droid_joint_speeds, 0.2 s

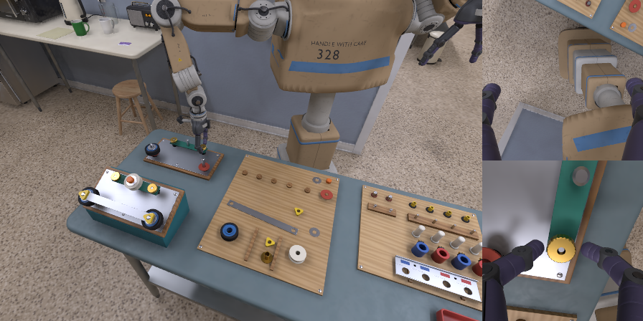R joints 51 102 -103 121 -40 -17 -62, 108 -514 934, 0 0 -100, -95 31 0, 38, tips 0 -27 146, 0 27 146. L joints 150 26 -103 112 -84 54 -98, 282 200 1341, 0 0 -100, 0 -100 0, 126, tips 0 75 146, 0 -74 147. Torso joints 660. Base. Camera 915 -449 1653, -70 8 -71, 11 99 0

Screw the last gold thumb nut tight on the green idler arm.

[-0.16, 0.00, 0.15, 0.01, 0.01, 0.01, -1.80, 0.71, 0.000, 0.000, 0.000, 0.000, 0.000, 0.000, 0.00, 0.00, 0.00, 0.00, 0.00, 0.00, 0.00, 0.00, 0.000, 0.000, 0.000, 0.000, 0.000, 0.000, 0.000, 0.000, 0.000, 0.00]
